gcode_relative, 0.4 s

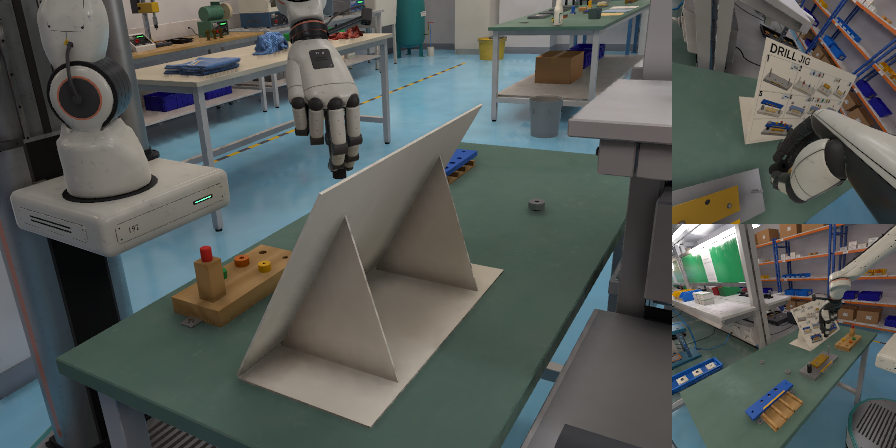R 451 192 166, -10 8 -99, 77 -63 -13, 14, tips 22 47 176, 34 83 178, 8 82 177, -14 61 79, -31 60 72. Base. Camera 1080 -646 465, -57 73 -37, 81 59 -7

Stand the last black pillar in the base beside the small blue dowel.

G91 G1 X-28.8 Y15.3 Z-24.2 A-0.1 B-0.1 C-0.6 S0.5
